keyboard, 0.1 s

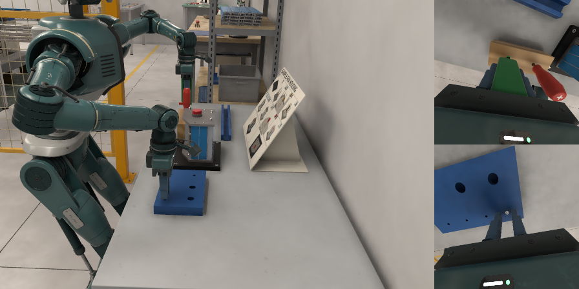R -121 540 949, 0 100 0, -1 0 -100, 22. L -105 437 1568, 1 100 0, 6 0 -100, 42. Base. Camera 1390, 1 39 92, 100 -4 0

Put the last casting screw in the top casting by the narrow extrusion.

R> f3 L> d1 r1 x10
